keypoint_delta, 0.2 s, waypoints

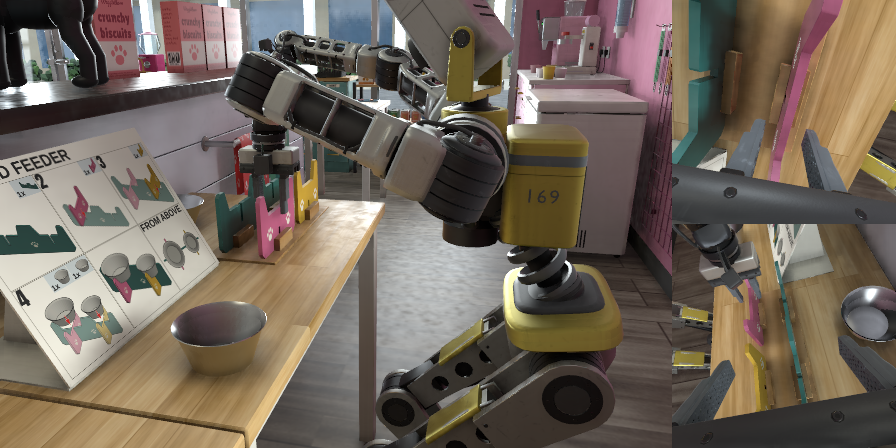R -157 151 1323, -17 71 -69, -97 0 24, 110. L -135 313 1071, 0 100 0, 97 0 -24, 40. Base. Camera 408, -1 31 95, 100 2 0

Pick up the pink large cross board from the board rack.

R500500500 L501517499499500500499500500
